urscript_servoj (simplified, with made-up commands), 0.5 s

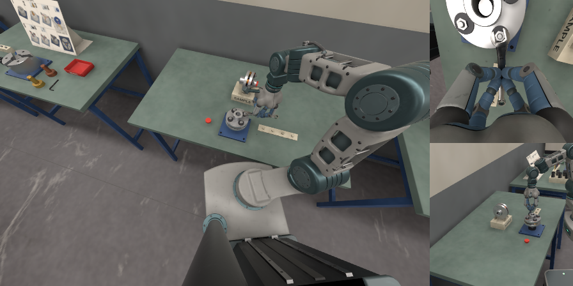R joints 84 -96 6 115 0 58 69, 396 -96 122, 0 0 -100, 54 -84 0, 7, tips 0 -13 157, 14 0 157, 0 13 158, -12 0 158. Torso joints 585. Base. Camera 0 158 684, 42 -4 -91, -9 -100 0
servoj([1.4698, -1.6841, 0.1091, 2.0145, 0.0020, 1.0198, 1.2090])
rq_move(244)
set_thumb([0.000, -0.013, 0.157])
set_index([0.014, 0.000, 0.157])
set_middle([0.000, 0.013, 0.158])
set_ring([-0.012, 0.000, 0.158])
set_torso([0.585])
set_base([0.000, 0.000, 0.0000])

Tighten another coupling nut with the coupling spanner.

servoj([1.4924, -1.7465, 0.0483, 2.0896, -0.0013, 1.0044, 1.6065])
rq_move(255)
set_thumb([0.000, 0.017, 0.136])
set_index([-0.028, 0.000, 0.121])
set_middle([0.000, -0.030, 0.120])
set_ring([0.030, 0.000, 0.120])
set_base([0.000, 0.000, 0.0002])
